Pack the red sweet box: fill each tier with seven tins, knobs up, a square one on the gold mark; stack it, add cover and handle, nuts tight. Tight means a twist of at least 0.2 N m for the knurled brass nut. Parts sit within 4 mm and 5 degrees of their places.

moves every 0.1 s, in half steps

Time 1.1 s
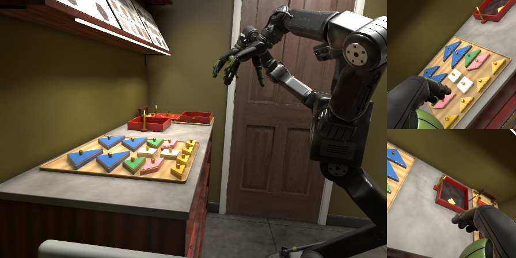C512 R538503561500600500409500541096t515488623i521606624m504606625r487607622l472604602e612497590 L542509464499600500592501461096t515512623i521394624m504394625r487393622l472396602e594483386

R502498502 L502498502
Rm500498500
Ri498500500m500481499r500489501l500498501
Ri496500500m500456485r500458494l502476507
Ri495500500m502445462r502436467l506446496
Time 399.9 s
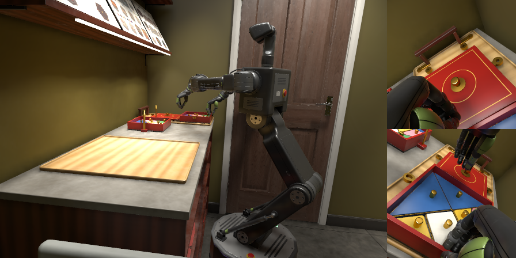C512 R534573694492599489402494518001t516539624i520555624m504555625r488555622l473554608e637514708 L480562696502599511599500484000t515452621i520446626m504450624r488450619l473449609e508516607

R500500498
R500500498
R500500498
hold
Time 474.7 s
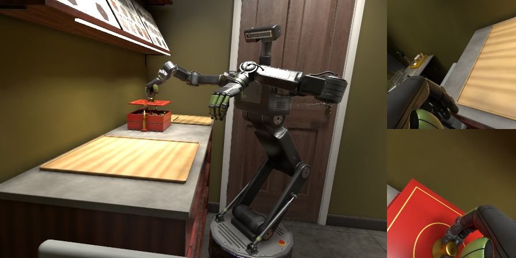C512 R435544626496600503404495527011t516534624i524560625m507559626r490543556l478542551e500512683 L521541472484598485574521564025t515473624i521434625m504433626r488434622l473431609e617511462

R502510491
R501510494
R501510496
R502508498
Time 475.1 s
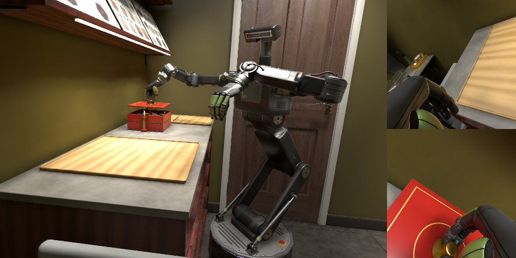C512 R435547624496600503404495526011t516534624i524560625m507559626r490543556l478542551e499513683 L521541472484598485574521564025t515473624i521434625m504433626r488434622l473431609e617511462

R504504497
R504502497
hold
hold
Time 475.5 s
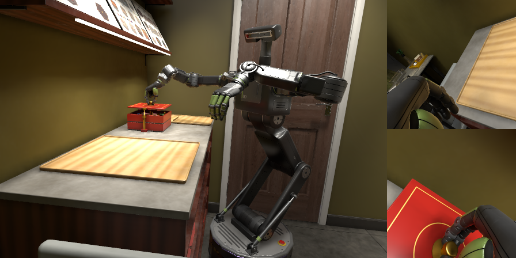C512 R435548623496600503404495526011t516534624i524560625m507559626r490543556l478542551e499514682 L521541472484598485574521564025t515473624i521434625m504433626r488434622l473431609e617511462

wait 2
R500496502
R500498502
R501498504
R500500502
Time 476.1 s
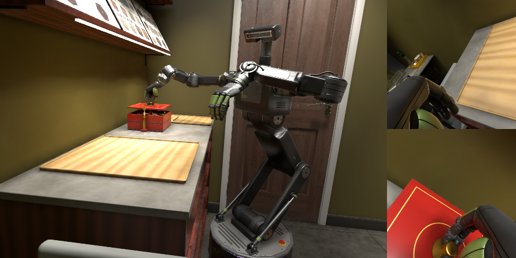C512 R434549624496600503404495526011t516534624i524560625m507559626r490543556l478542551e499514682 L521541472484598485574521564025t515473624i521434625m504433626r488434622l473431609e617511462

hold
R502500500
R504500501
R504500501
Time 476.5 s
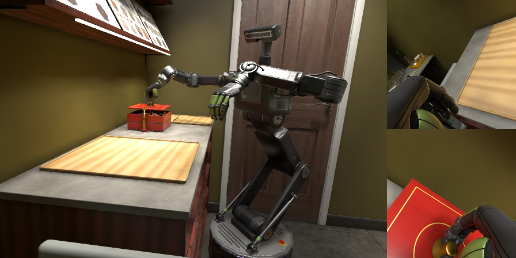C512 R434550624496600503404495526011t516534624i524560625m507559626r490543556l478542551e499514683 L521541472484598485574521564025t515473624i521434625m504433626r488434622l473431609e617511462

R502500500
R502502500
R502502500
R502502502
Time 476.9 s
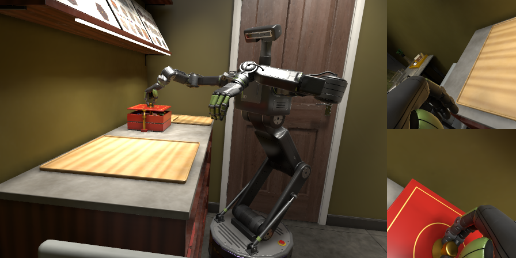C512 R434551624496600503404495526011t516534624i524560625m507559626r490543556l478542551e499515683 L521541472484598485574521564025t515473624i521434625m504433626r488434622l473431609e617511462

R502502502
R502502500
R502502500
R504502499
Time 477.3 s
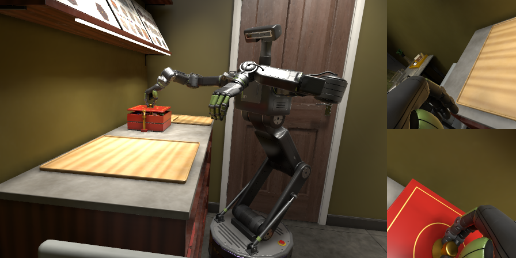C512 R434552624496600503404495527011t516534624i524560625m507559626r490543556l478542551e499515683 L521541472484598485574521564025t515473624i521434625m504433626r488434622l473431609e617511462

R504502499
R502502500
R502502502
R502502502
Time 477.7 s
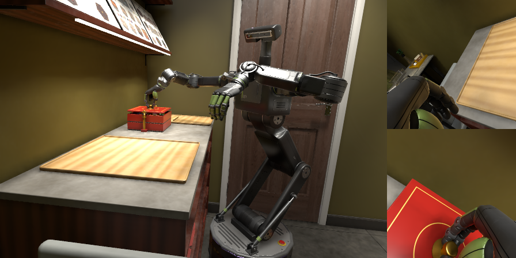C512 R434554624496600503404495526011t516534624i524560625m507559626r490543556l478542551e499516683 L521541472484598485574521564025t515473624i521434625m504433626r488434622l473431609e617511462

R502502500
R502502500
R502502500
R502500502
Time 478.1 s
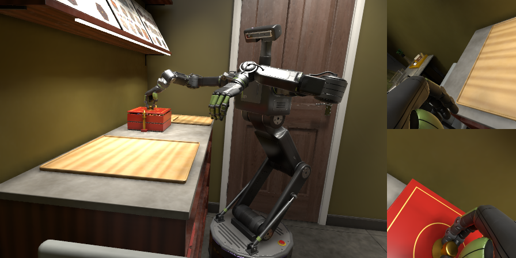C512 R434555624496600503404495526011t516534624i524560625m507559626r490543556l478542551e499516683 L521541472484598485574521564025t515473624i521434625m504433626r488434622l473431609e617511462

R502500502
R502500502
R502500500
R502500500
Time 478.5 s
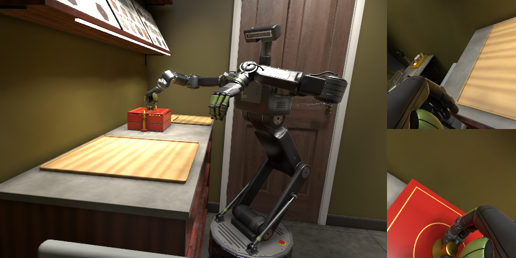C512 R434556624496600503404495526011t516534624i524560625m507559625r490543556l478542551e500516683 L521541472484598485574521564025t515473624i521434625m504433626r488434622l473431609e617511462

R502500500
R502500502
R504500501
R504500501
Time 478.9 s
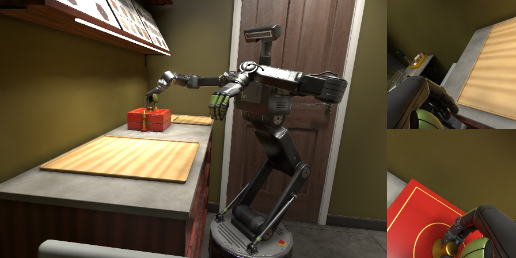C512 R434557624496600503404495526010t516534624i524560625m507559625r490543556l478542551e500517683 L521541472484598485574521564025t515473624i521434625m504433626r488434622l473431609e617511462

hold
R502500500
R502502500
R502496500
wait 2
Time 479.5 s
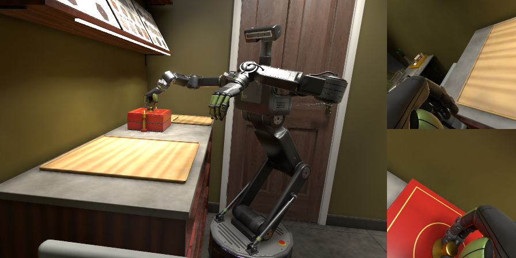C512 R434557624496600503404495526010t516534624i524560625m507559625r490543556l478542551e500517683 L521541472484598485574521564025t515473624i521434625m504433626r488434622l473431609e617511463

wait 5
R502498502
R502500502
hold
R502502500
hold
R502504502t501522491i499492497m498488495
hold
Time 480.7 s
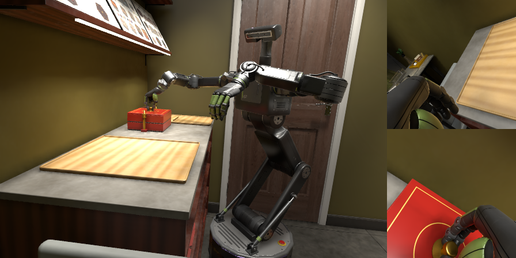C512 R434557624496600503404495526010t516534624i524560625m507559625r490543556l478542551e500517683 L521541472484598485573522564025t515473624i521434625m504433626r488434622l473431609e617511462

R502506502
hold
R500496502500500500500m500489496
hold
hold
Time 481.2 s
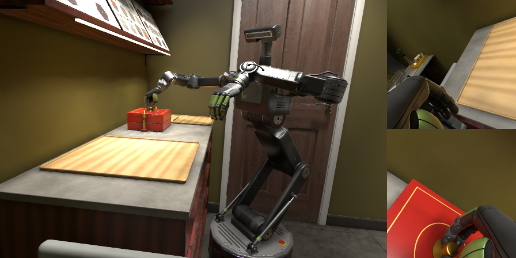C512 R434557624496600503404495526010t515534624i525559625m505559625r490543556l478542551e500517683 L521541472484598485574521564025t515473624i521434625m504433626r488434622l473431609e617511462

hold
R502498502
hold
Rt502520493i498493498m500491496
Rt501509497i499497499m500496498
R502498502500502498500t500499500i500501500m500501500
Rt500497500i500502500m500502500
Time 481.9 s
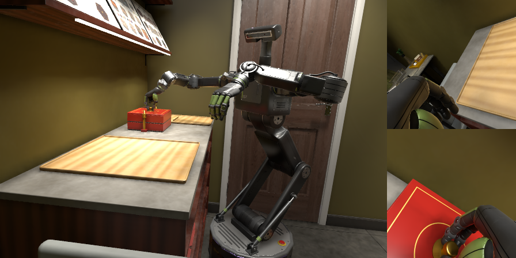C512 R434557624496600503404495527011t515534624i525560625m505559625r490543556l478542551e500517683 L521541472484598485574521564025t515473624i521434625m504433626r488434622l473431609e617511462

R502498502500500500500t500496500i500504500m500504500
Rt500491500i500509500m500510500r500499502l500499501
Ri499509500m501510500r500498506l501498505
R502498500t500495500i499505500m501506500r500499504l500498504
